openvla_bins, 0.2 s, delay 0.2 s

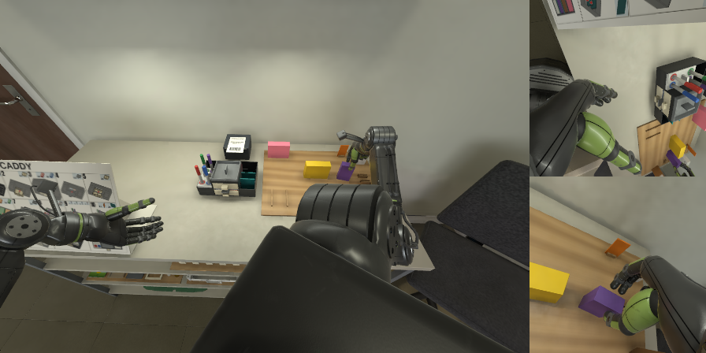R 349 -52 763, -3 70 72, 31 -67 67, 34, tips 15 23 124, 24 71 126, 7 71 125, -10 40 62, -21 40 57. L -300 96 508, 83 -25 49, 28 -59 -76, 96, tips 15 12 123, 21 -106 124, 4 -106 125, -13 -107 122, -28 -104 102. Base. Head -58 47. Camera 621, 0 -68 -73

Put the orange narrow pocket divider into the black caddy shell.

129 120 118 128 128 128 89 128 128 128 128 128 128 128 128 128 128 128 129 128 128 128 128 128 128 128 128 128 255 128 128 128 128 128 128 128 128 128 128 128 128 128 128 128 128 128 128 128 128
